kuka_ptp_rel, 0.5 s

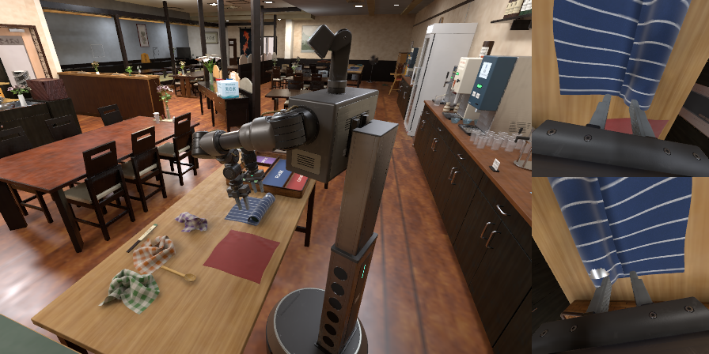R joints 73 -6 -122 47 -69 16 38, 504 -85 76, -26 -10 -96, 90 33 -27, 33. L joints 74 12 -115 81 -60 4 89, 438 104 81, -25 -9 -96, -91 -33 27, 33. Torso joints 913. Base. Camera -397 908 841, 58 -68 -45, -76 -65 0

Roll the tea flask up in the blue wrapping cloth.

R: PTP_REL {A1 2.94, A2 7.05, A3 5.77, A4 17.85, A5 1.30, A6 -11.67, A7 9.02}
L: PTP_REL {A1 2.53, A2 0.35, A3 1.06, A4 8.45, A5 -2.17, A6 -8.21, A7 7.11}
